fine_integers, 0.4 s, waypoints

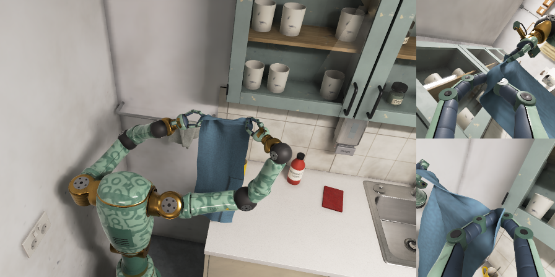R 190 -398 640, 74 67 6, 59 -69 41, 0, tips 0 6 93, 0 8 98. L 189 -242 635, 1 -88 48, -51 -41 -75, 0, tips 0 6 97, 0 -4 96. Camera -732 -383 1307, 77 9 -64, 16 -99 5
18976,-39844,64045,-16856,-11026,-21090,0,0,610,9314,0,801,9825,18916,-24193,63546,3818,-13548,22818,0,0,606,9672,0,-379,9561

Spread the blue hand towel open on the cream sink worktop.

15222,-47316,60034,-15431,-9311,-22180,48,0,3104,6385,0,-3385,3731,15224,-31145,59508,3003,-14903,18914,24,0,-3159,5920,0,3399,4127
